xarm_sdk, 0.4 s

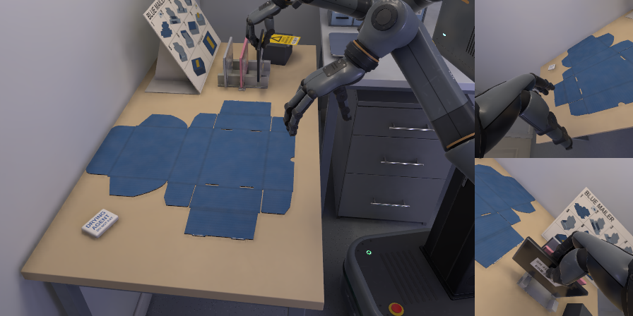R 508 -441 147, 0 -1 -100, 99 -13 1, 4, tips 17 34 123, 24 55 125, 6 53 124, -13 51 121. L 491 124 232, 0 0 -100, -100 0 0, 96, tips 17 13 122, 29 -106 123, 6 -107 125, -18 -107 121. Base. Camera 736 796 699, -9 -77 -63, -99 14 -3
right.set_servo_cartesian([507.7, -440.8, 147.1, 179.7, 0.8, 82.6])
right.set_gripper_position(32)
right.move_thumb(17.0, 33.6, 123.2)
right.move_index(24.2, 54.6, 124.7)
right.move_middle(5.6, 52.8, 124.5)
right.move_ring(-12.9, 50.5, 121.0)
left.set_servo_cartesian([491.5, 124.0, 232.0, 180.0, 0.0, -90.0])
left.set_gripper_position(850)
left.move_thumb(16.9, 12.7, 122.0)
left.move_index(29.1, -106.0, 123.5)
left.move_middle(5.6, -106.9, 124.6)
left.move_ring(-18.0, -107.0, 121.0)
base.move(0.0, 0.0, 0.0)

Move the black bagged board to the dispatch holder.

right.set_servo_cartesian([497.8, -481.0, 144.7, 179.6, 1.0, 82.5])
right.set_gripper_position(0)
right.move_thumb(19.0, 53.5, 116.2)
right.move_index(23.2, 42.7, 119.7)
right.move_middle(5.6, 48.1, 121.7)
right.move_ring(-13.0, 48.0, 119.4)
left.set_servo_cartesian([491.5, 124.2, 232.0, 180.0, 0.0, -90.0])
